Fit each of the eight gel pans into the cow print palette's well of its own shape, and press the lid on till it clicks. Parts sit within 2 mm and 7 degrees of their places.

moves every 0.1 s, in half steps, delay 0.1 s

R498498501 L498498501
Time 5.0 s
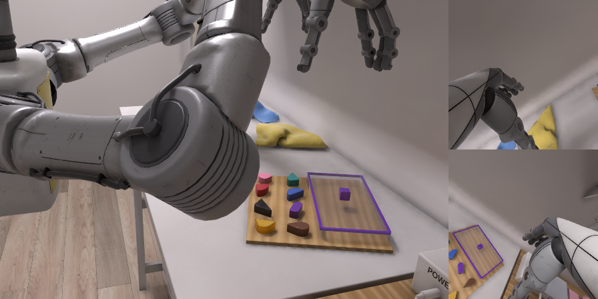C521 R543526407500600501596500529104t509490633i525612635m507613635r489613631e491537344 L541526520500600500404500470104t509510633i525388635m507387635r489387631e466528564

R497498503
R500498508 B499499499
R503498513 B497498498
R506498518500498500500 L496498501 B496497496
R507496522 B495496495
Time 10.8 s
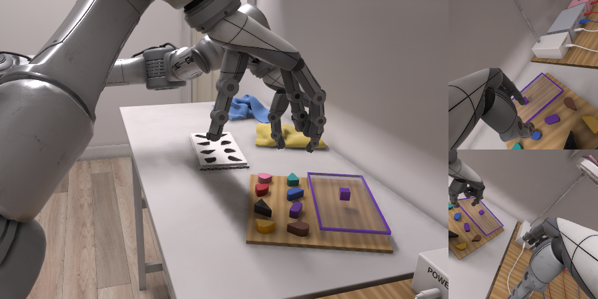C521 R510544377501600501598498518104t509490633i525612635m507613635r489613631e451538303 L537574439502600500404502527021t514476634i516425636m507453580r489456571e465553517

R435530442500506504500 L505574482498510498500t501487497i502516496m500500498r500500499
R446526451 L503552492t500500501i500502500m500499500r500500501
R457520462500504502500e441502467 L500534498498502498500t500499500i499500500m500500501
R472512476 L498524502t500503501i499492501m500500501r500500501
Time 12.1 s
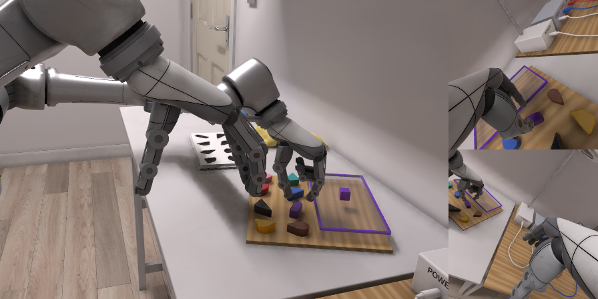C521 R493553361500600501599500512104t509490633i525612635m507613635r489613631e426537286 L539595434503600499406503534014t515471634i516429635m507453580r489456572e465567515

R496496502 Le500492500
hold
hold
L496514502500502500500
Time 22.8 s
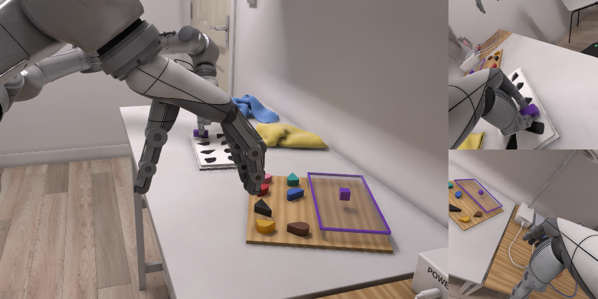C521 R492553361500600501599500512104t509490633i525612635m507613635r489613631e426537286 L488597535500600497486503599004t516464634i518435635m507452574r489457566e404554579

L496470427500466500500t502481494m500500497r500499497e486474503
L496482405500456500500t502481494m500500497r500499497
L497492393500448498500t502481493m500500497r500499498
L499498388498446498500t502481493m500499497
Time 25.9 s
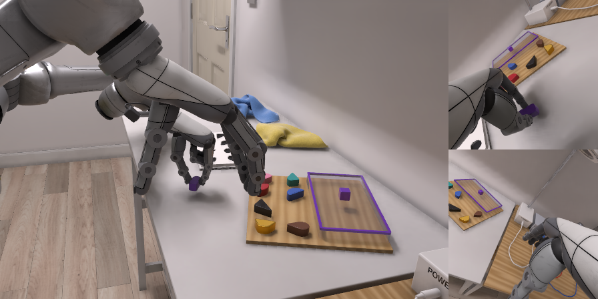C521 R492553361500600501599500512104t509490633i525612635m507613635r489613631e426537286 L488599458503600500401503512004t516463634i518435636m507451568r489453560e447563549

L496516504t505481494
L496514504t505481494
L498512502t505481493
L498506502t505481493
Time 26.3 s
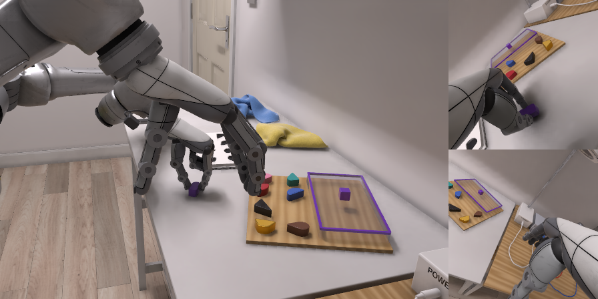C521 R492553361500600501599500512104t509490633i525612635m507613635r489613631e426537286 L488603459504600500401504512004t516463634i518435636m507451568r489453560e446565550

L498502502t506481493
Lt506481493
Lt506482493i502520492
Lt504486496i501515495
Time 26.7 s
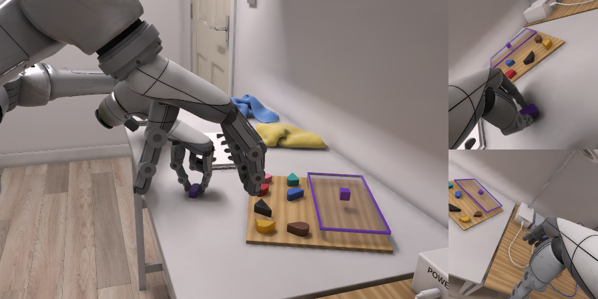C521 R492553361500600501599500512104t509490633i525612635m507613635r489613631e426537286 L488603459504600500401504512004t516463634i518435636m507451568r489453560e446566550

Lt501495499i500505499
L498498500t500499500i501500500
Lt500500499i501499500
Lt500500499i501499500
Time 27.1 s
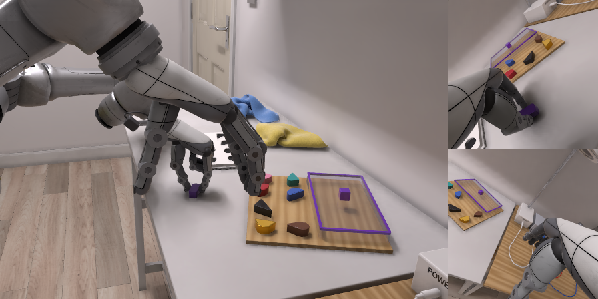C521 R492553361500600501599500512104t509490633i525612635m507613635r489613631e426537286 L488603458504600500401504512006t516465634i517433636m507451568r489453560e446566550

L498498502t500501500
Lt499503500i500497500
Lt499507500i500493499m500501504r500501503
Lt499507500i499493499m500501506r500501506
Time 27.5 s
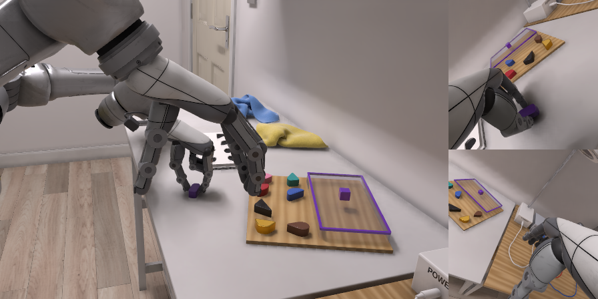C521 R492553361500600501599500512104t509490633i525612635m507613635r489613631e426537286 L488603458504600500401504512009t516467634i518431636m507451568r489453561e446566550

Li499496500m500500506r500501506
Lm499500507r500501506
Li499500500m499500506r500502505
L498498502m500501504
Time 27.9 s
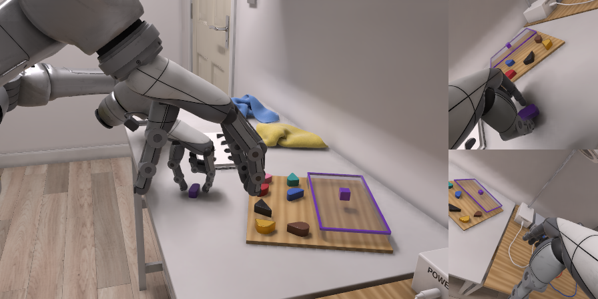C521 R492553361500600501599500512104t509490633i525612635m507613635r489613631e426537286 L488603458504600500401504512018t515473634i517426636m507452576r489455568e446566550

Lm500500502r500501502
Lm500500502r500500501
L498496502
hold
L498488502
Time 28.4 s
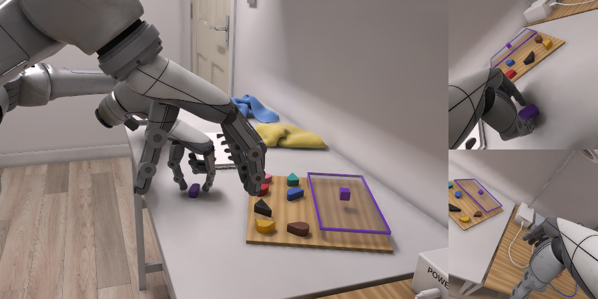C521 R492553361500600501599500512104t509490633i525612635m507613635r489613631e426537286 L488603459504600500401504512018t515473634i516425635m507453580r489456571e446566550

L498480502
L498472502
L498470502496500502500
L500478506475504506500
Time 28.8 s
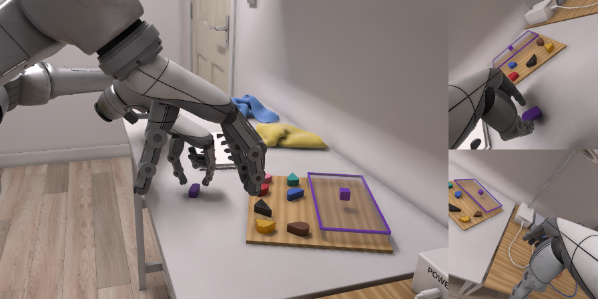C521 R492553361500600501599500512104t509490633i525612635m507613635r489613631e426537286 L488599459504600500401504512018t515473634i516425635m507453580r489456571e447564550

L501492510453506510500
L503500512441506511500
L503500512439506511500
L503502510439506511500
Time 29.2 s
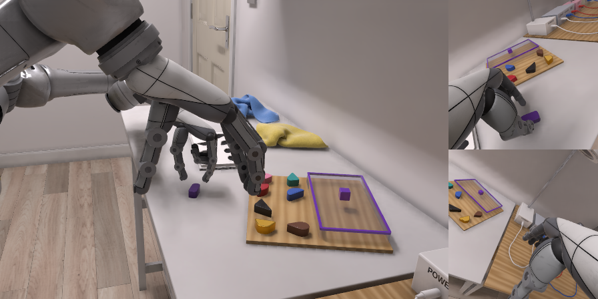C521 R492553361500600501599500513104t509490633i525612635m507613635r489613631e426537286 L488597459496595469401501516018t515473634i516425635m507453580r489456571e436569560

L501506510439506511500e420550544
L501508510439508513500
L501506508441506511500
L501504506459502507500
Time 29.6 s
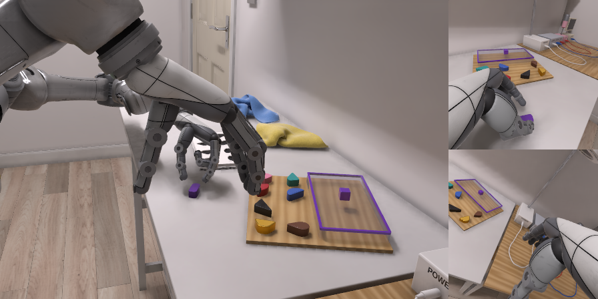C521 R492552361500600501599500513104t509490633i525612635m507613635r489613631e426537286 L488597458485573433402499521018t515473634i516425635m507453580r489456571e421578569

hold
hold
hold
hold
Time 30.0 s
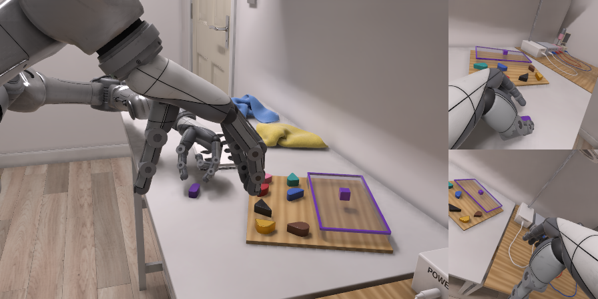C521 R492553361500600501599500512104t509490633i525612635m507613635r489613631e426537286 L488597459483564425402500522018t515473634i516425635m507453580r489456571e416582571

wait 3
L498510500500502500500
L496522502
L496528502
L496526502
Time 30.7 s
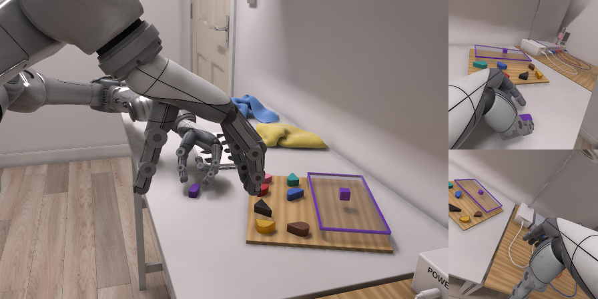C521 R492553361500600501599500512104t509490633i525612635m507613635r489613631e426537286 L488599459483564425403500522018t515473634i516425635m507453580r489456571e415584571

L498522500
L498514500
L498506500
hold
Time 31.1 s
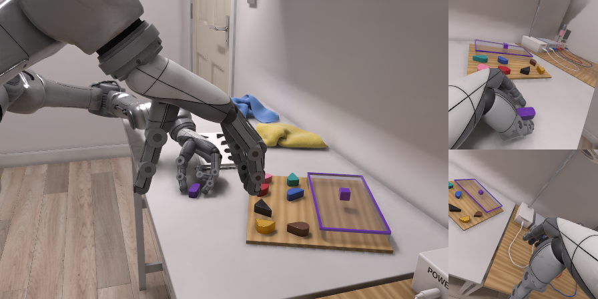C521 R492553361500600501599500512104t509490633i525612635m507613635r489613631e426537286 L488604459482564425403500523018t515473634i516425635m507453580r489456571e414587570

hold
Lt500498500i500503500
L500500500t501497500i500504500
Li500504500
Lt501496500i500504500
Li500504500
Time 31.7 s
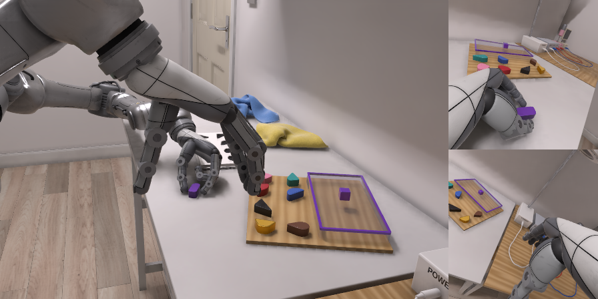C521 R492553361500600501599500512104t509490633i525612635m507613635r489613631e426537286 L488604459482564425403500522014t515471634i517428635m507453580r489456571e414587570

Lt500497500i500504500
Lt500497500i500505500
Lt500497500i500505500
Lt500496500i500505500
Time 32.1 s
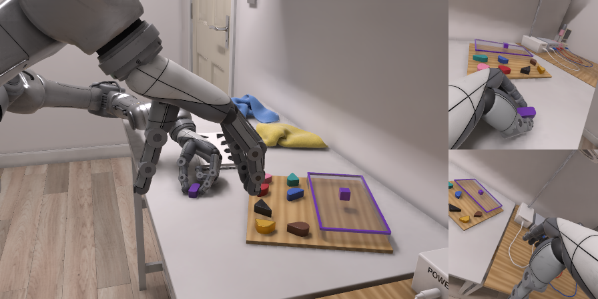C521 R492553361500600501599500512104t509490633i525612635m507613635r489613631e426537286 L488604459482564425403500522009t515469634i517433635m507453580r489456571e414587570

hold
L498494500t500497499i501504499
L498486500t500493498i501507497m500500497r500500497
L498478498506500497500t500495499i501506498
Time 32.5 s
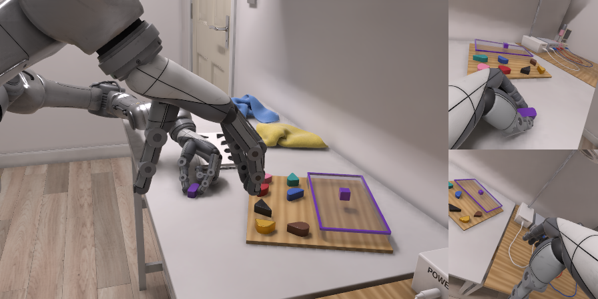C521 R492553361500600501599500512104t509490633i525612635m507613635r489613631e426537286 L488604459482564425403499522007t516467634i517436636m507453580r489456571e414587570

L500472496518500496500m500500496r500500497
L499474494537500491500i501504499m500500497r500500497
L497482490555500489500m500500497
L495488488569500486500m500500497r500499498
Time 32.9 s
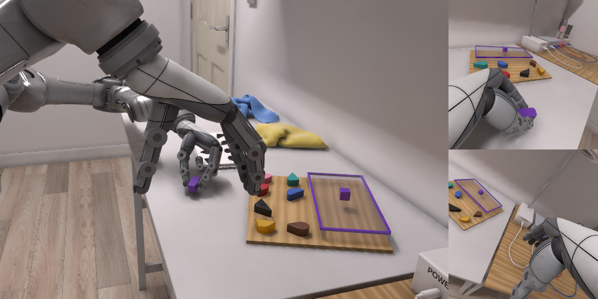C521 R492553361500600501599500512104t509490633i525612635m507613635r489613631e426537286 L488600458485574434403500522007t516468634i517437635m507453576r489456567e419582569

L493490483580500483500t500494499i500505499
L493492483588500481500t501493498m500500498r500499499
L494494481590500481500t501492498i501507498m500500498r500499498
L494496481590502481500t501491498i501509498m500500498
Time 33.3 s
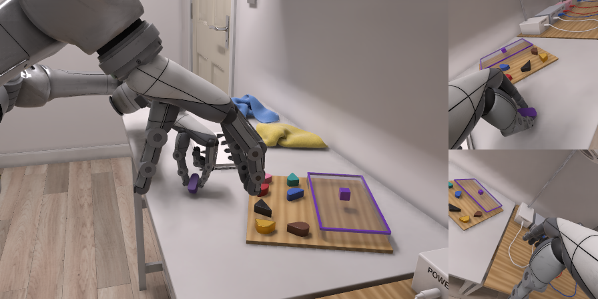C521 R492553361500600501599500512104t509490633i525612635m507613635r489613631e426537286 L488600458496598482402500522006t516467634i517436636m507452573r489455565e439568557

L494498479590502481500t501492498m500500498r500499498e602408360
L494502479588500481500t501492498m500500498r500500498e587374351
L493506483586500481500t501492498e564352333
L493508487578500482500e540366333
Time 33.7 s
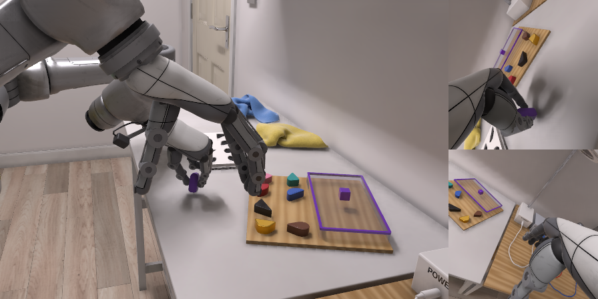C521 R492553361500600501599500512104t509490633i525612635m507613635r489613631e426537286 L488600456510590542402500522006t516467634i517437636m507452571r489454563e459549530

L495506492567500486500e521398345
L498506496549500490500e508434378
L498512498531500495500e505466416
L498514500516500497500e502484450
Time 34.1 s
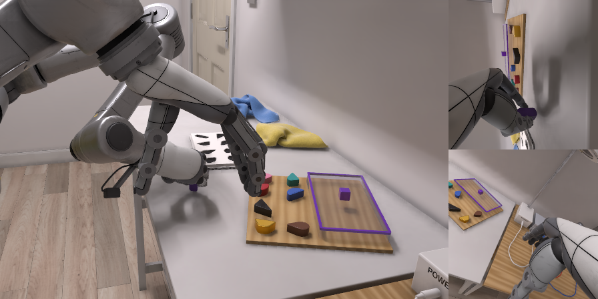C521 R492553361500600501599500512104t509490633i525612635m507613635r489613631e427537287 L488600456518559578403501522006t516467634i517437636m507452570r489455562e465527500

L496512500e498488470
L496508500t501494499i501506498e498488482
L496502496t501495499m500500501r500500501e496484482
L497502494m500500502r500500502e496484480
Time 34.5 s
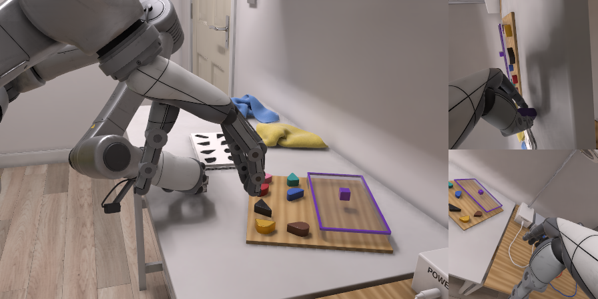C521 R492553361500600501599500513104t509490633i525612635m507613635r489613631e426537286 L488602456519553583403500522006t516467634i517437636m507452570r489455562e464523492

L497502494i501505498e496484480
L497502494m500500502r500501502e496484480
L495504494e496486478
L495504494e494486479
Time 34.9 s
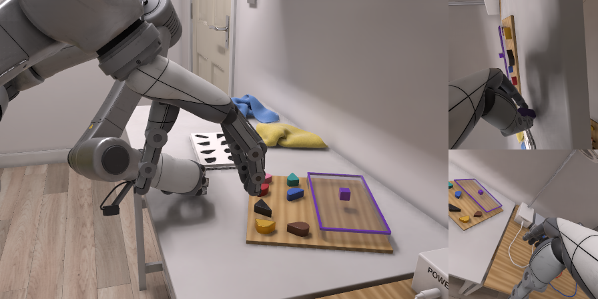C521 R492553361500600501599500512104t509490633i525612635m507613635r489613631e426537286 L487603454519553583403500522005t516467634i517438635m507452572r489455564e463520487

L496502496e494486479
L498502498e495490484
hold
hold
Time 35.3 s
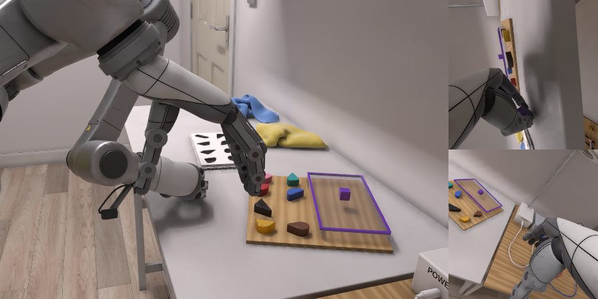C521 R492553361500600501599500512104t509490633i525612635m507613635r489613631e426537286 L487604453519553583403500522004t516465634i517438635m507452573r489456565e462517483

hold
hold
Lt500497499i500503499
Lt500499500i500501500e499494494
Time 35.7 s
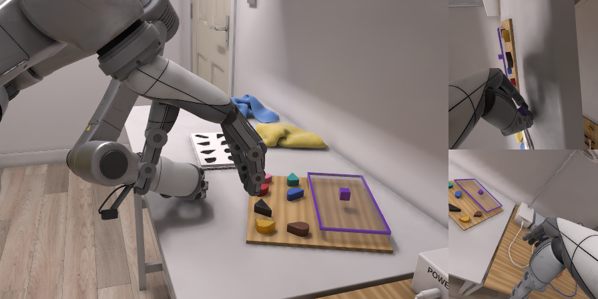C521 R492553361500600501599500512104t509490633i525612635m507613635r489613631e426537286 L487604453519553583403500522004t516465634i517438635m507452573r489456565e462516483

Lt500501500i500499500e495488490
hold
Lt500501500i500499500
Lt500501500i500499500
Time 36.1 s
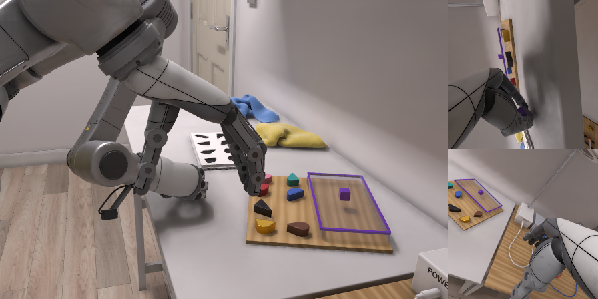C521 R492553361500600501599500512104t509490633i525612635m507613635r489613631e426537286 L487604453519553583403500522006t516467634i517437635m507452573r489456565e461515482

Lt500503500i500497500
Lt499507500i499490500m500500502r500500502
Lt499509500i499488500m500501504r500501504
Li499490500r500501505
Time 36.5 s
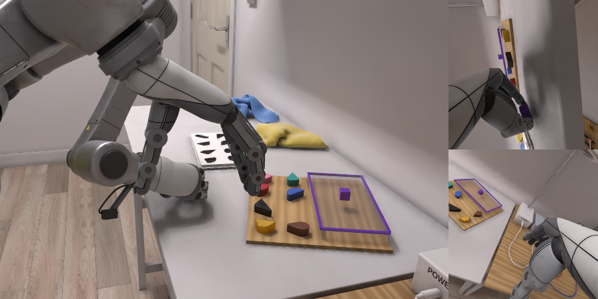C521 R492553361500600501599500512104t509490633i525612635m507613635r489613631e426537286 L487604453519553582403500522011t515470634i517433635m507452574r489456565e461515482

Lt500503500m500501504
Lm500500502r500500503
Lm500500502
Lm500500502e497492492
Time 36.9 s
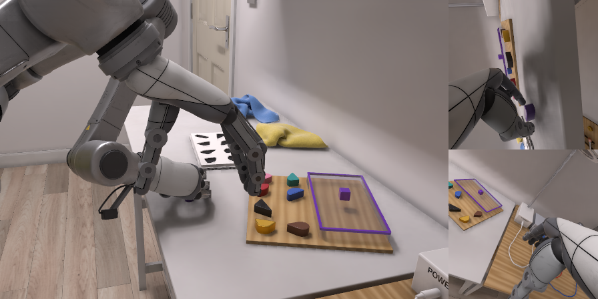C521 R492553361500600501599500512104t509490633i525612635m507613635r489613631e426537286 L487604453519553582403500522022t514476634i516423635m507453578r489457570e461515482

Le491484485
L496496500e490482481
Le491484483
Le491484483
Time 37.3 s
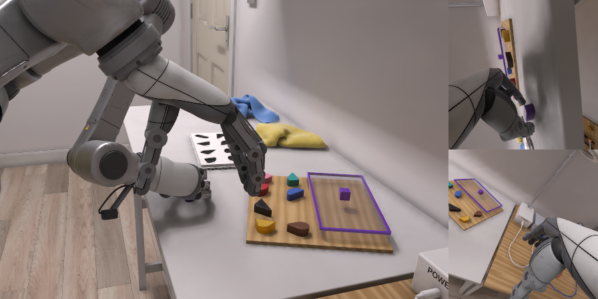C521 R492553361500600501599500512104t509490633i525612635m507613635r489613631e426537286 L487604453519553583403500523022t514476634i516423635m507453580r489457571e460512479

L498496502e491484485
L498492502e493486491
L498488502
L498482502
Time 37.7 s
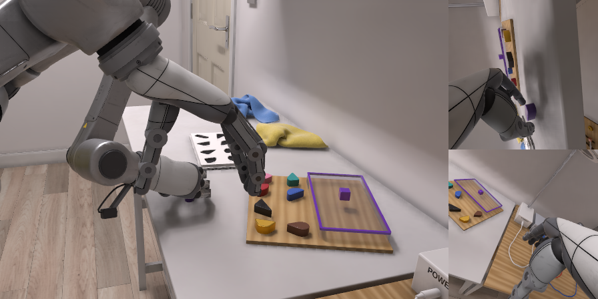C521 R492553361500600501599500512104t509490633i525612635m507613635r489613631e426537286 L487603453519553583403500522022t514476634i516423635m507453580r489457571e458508476

L500474506496500502500
L501470514478500504500
L504472522457500508500
L505472531447500512500e485494657
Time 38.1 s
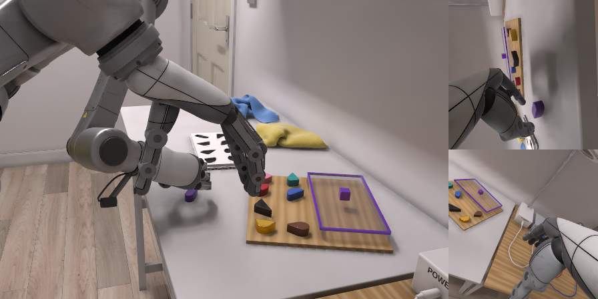C521 R492553361500600501599500513104t509490633i525612635m507613635r489613631e426537286 L487599454518558579403500523022t514476634i516423635m507453580r489457571e456504483

L505474533445500511500
L505474535445500511500
L505474533445500511500
L505474533445500513500
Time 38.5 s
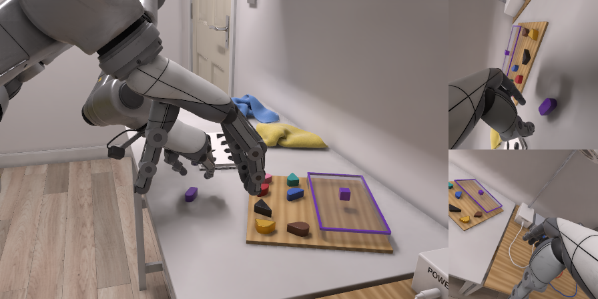C521 R492553361500600501599500513104t509490633i525612635m507613635r489613631e426537286 L488595459512585551403500523022t514476634i516423635m507453580r489457571e451504515

L505476533443500513500
L505476533443500513500
L505478533447500512500e429536607
L502486522465500507500e453522564
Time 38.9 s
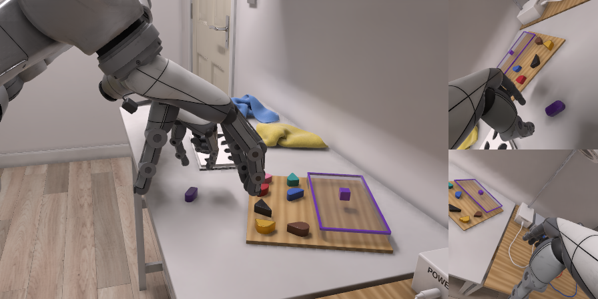C521 R492553361500600501599500513104t509490633i525612635m507613635r489613631e426537286 L489591463503599515403500523022t514476634i516423635m507453580r489457571e438510543

Le480510524
hold
hold
L497498492498498498500t501497500i500502500
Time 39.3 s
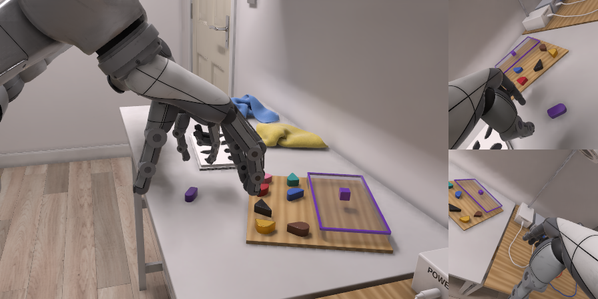C521 R492553361500600501599500512104t509490633i525612635m507613635r489613631e426537286 L489589465500600500403500523022t514476634i516423635m507453580r489457571e432513552

L492500479t500498500
L485506459500498496500t501493499i501506499m500500498r500500498
L482512446500498494500t500499500i500501500m500499500r499500500
L486522455t500498500i500502500r499500500
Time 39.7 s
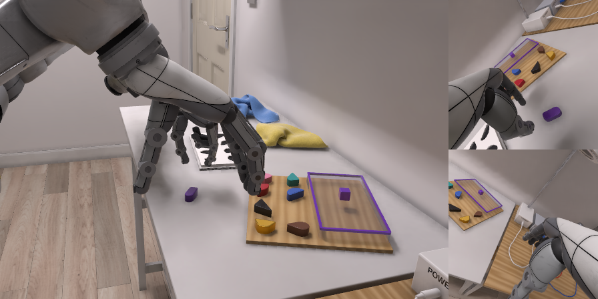C521 R492553361500600501599500512104t509490633i525612635m507613635r489613631e426537286 L488590460501600499402501522018t515474634i517425635m507453580r489457571e435513549

L490530473t500495499i500505499m500500499r500500499
L495522492t500499500i499500500m499500501r501500501
Li499500500
Lr500500501
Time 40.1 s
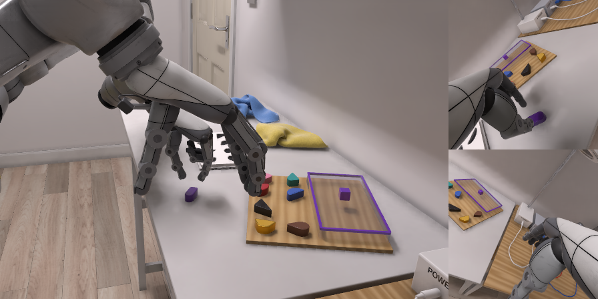C521 R492553361500600501599500512104t509490633i525612635m507613635r489613631e426537286 L487595454503600500402503521012t515469634i517429635m507453579r489457570e442517544

L496498500t500502500
L498502500t500501500
L498514502
L496526502e510518499
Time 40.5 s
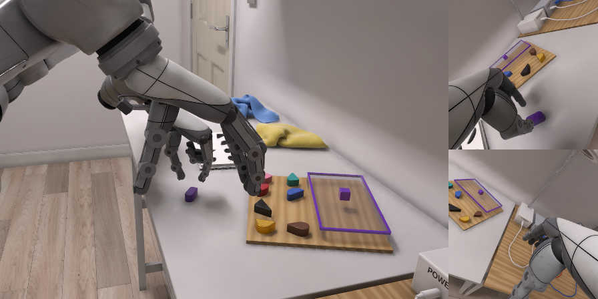C521 R492553361500600501599500512104t509490633i525612635m507613635r489613631e426537286 L486595453503600499402503521015t515472634i516427635m506453580r489457571e442517544

L496532502500502498500e512522499
L498530502
L498524502
L498516502
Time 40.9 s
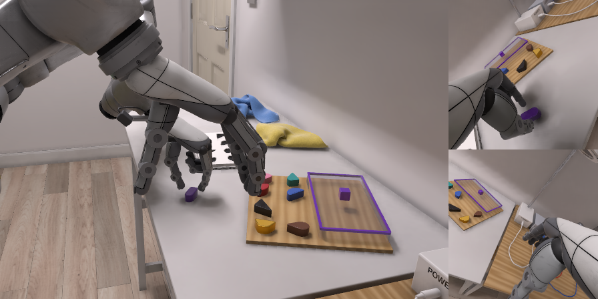C521 R492553361500600501599500512104t509490633i525612635m507613635r489613631e426537286 L486601454504600500402504522016t515472634i516427635m506453580r489457571e444521543

L498508502
hold
hold
hold
